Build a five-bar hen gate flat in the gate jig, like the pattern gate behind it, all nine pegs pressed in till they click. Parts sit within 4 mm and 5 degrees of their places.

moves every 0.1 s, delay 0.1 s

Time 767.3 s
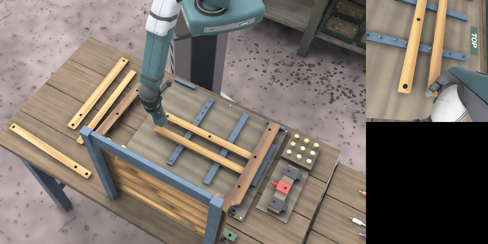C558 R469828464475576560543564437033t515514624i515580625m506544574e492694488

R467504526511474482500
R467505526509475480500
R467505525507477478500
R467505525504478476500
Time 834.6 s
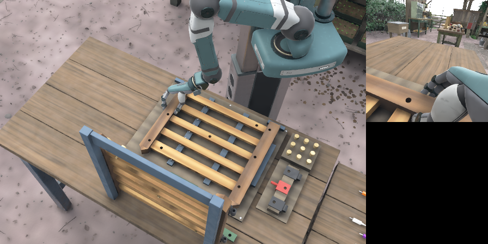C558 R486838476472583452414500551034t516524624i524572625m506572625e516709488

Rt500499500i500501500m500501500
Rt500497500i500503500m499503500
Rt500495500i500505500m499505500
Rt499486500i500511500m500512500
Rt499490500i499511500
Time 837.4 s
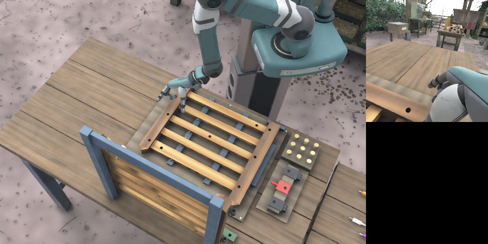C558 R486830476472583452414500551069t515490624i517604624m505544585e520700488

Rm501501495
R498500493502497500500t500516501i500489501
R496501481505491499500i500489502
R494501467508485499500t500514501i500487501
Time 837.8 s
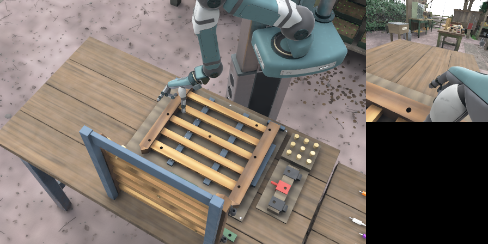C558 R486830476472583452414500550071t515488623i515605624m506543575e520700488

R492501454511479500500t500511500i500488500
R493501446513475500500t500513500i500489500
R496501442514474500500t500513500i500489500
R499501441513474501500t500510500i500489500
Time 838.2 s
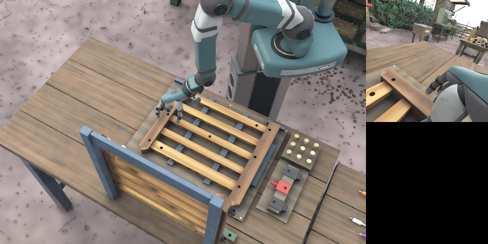C558 R483831457487591460402495521040t515509625i515586625m507544574e524698477

R502501440512474502500t501510499i501488499m500500499
R506502440512474502500t500501500i500497500m499500500
R509502440512474502500t500502499i500494499
R512502441511475503500t501519496i502478495m500500498
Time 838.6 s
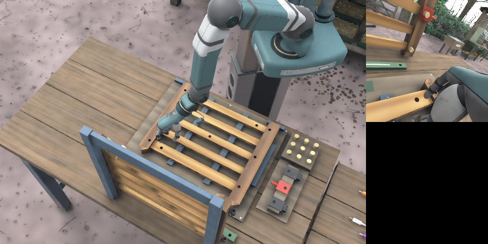C558 R483831436497596473401493486023t515520624i516574625m507544574e529697463

R515502441510475503500t500499500i500499500m500500501
R518502443510476504500t500496501i499506501
R522502444509476504500
R524502446509476504500
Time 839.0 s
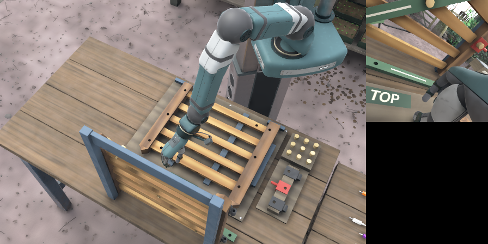C558 R489833409499600492417495445017t515524624i516569625m506544574e536699451

R524501448508477504500
R523501456507480504500t500499500
R519501466505485503500
R512501479503491502500
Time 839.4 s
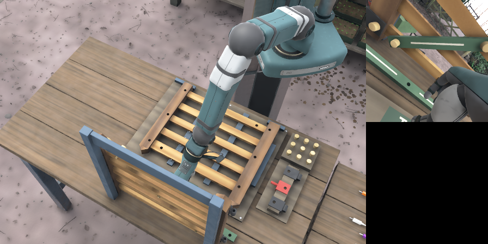C558 R498834388493600504440499420024t515520624i515574625m506544575e543702440

R506501491
hold
hold
hold
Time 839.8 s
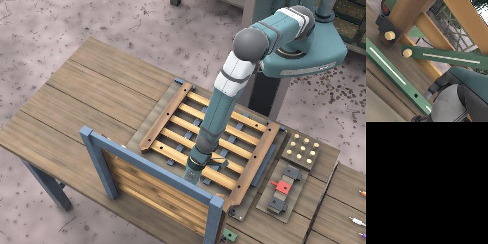C558 R501834383491599506447500415024t515519624i515574625m506544575e545703438

hold
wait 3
R495506491500500500500
R490513481
R489519479499500500500
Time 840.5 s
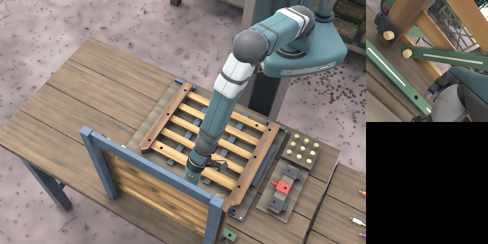C558 R500836380492599506447500416024t515519624i515574625m506544575e545705437

R491522483
R495520490
R499515496
R500507499
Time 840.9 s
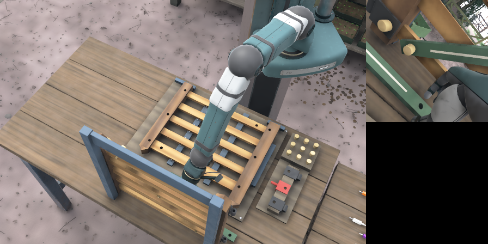C558 R497844374492600505446500416024t515519624i515574625m506544575e543716433

R500502500
hold
hold
Rt500512500i500488500
hold
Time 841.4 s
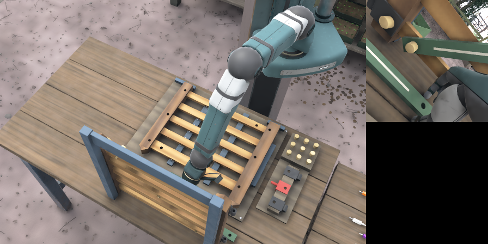C558 R497846374492600505447500416024t515520624i515574625m506544575e543718433

Rt500512500i501488500
Rt500502499i500497499m500500499
Rt501508497i502491497m500500497
Rt501515495i502485495
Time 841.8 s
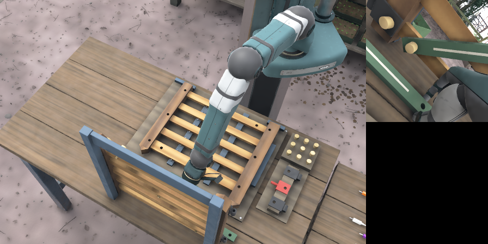C558 R497846374492600505447500416013t515527625i515566626m506544574e543718433

Rt501516495i502485495m500500497
Rt501518495i502484495m500500497
Rm500500497
Rm500500497
Rt502517495m500500497
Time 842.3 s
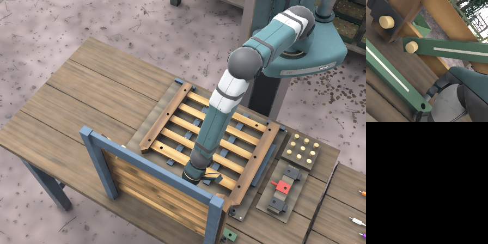C558 R497846374492600505447500416012t515528624i515565625m506544569e543718433

R501493502
R503482504m500500497
R506475512
R512474524501499501500m500500497
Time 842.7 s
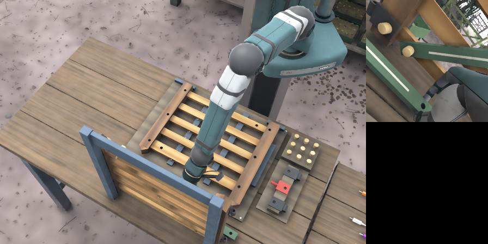C558 R497842375491600505447499416012t515528624i515565625m506544567e543714434

R508469529502497503500
R497459526503495506500
R486455523504493508500m500501498
R480457524506491510500
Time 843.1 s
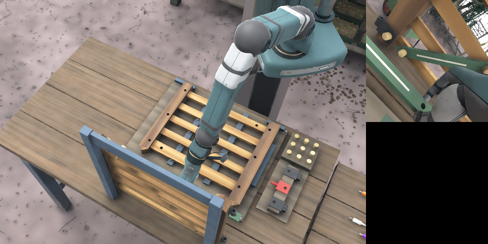C558 R499825386484599507451498413012t515528624i515565625m506544564e546699440

R480467524506491511500
R483481521505492510500
R488492515504495507500
R494498507
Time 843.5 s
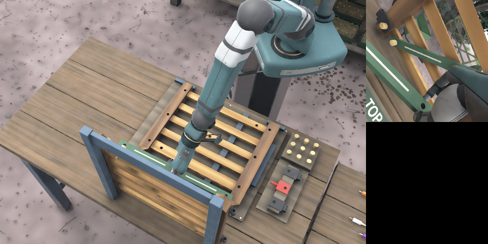C558 R491814396469594512462499407012t515528624i515565625m506545562e547688449

hold
R499500500501500500500
hold
hold
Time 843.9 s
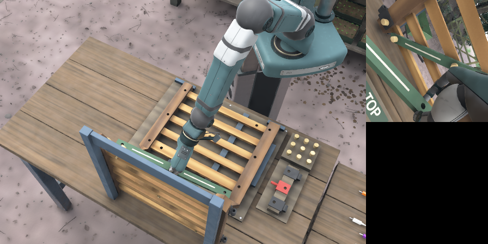C558 R490813397467594512463500407012t515528624i515565625m506545562e547687450

B498500502
B491500508
B481500517
B471499526
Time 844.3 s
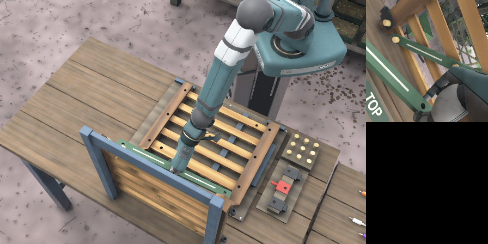C558 R491814397467594512465500406012t515528624i515565625m506545562e547687451

R501498502 B462499534
B454498539
R501499500500500500500 B447498546
B441497551
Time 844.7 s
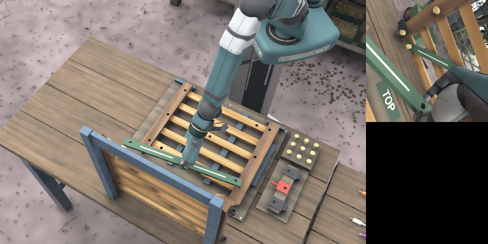C558 R500813404466594509475500403012t515528624i515565625m506545562e549687462

B437497555
R500500500 B434496558
B432496559
B431496559
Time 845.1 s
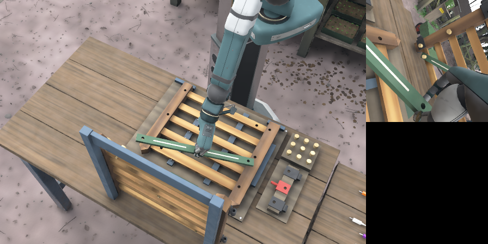C558 R512813417465594503493500400012t515528624i515565625m506545562e551687481

B434496557
B436496555
B439497552
B445497546
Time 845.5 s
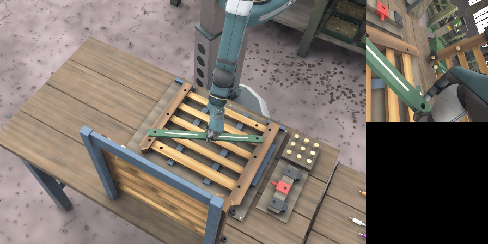C558 R521813430465594497508500400012t515528624i515565625m506545562e549687503

B453498542
B460498534
B469499527
R500500499 B478499518
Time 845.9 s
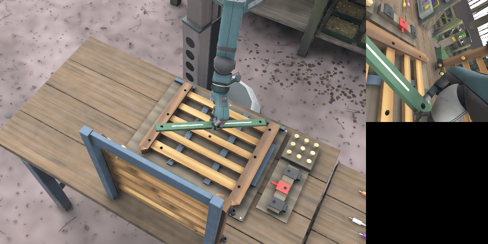C558 R527813443466594492522500402012t515528624i515565625m506545562e544687518

R499500499 B488499510
R500501499
hold
hold
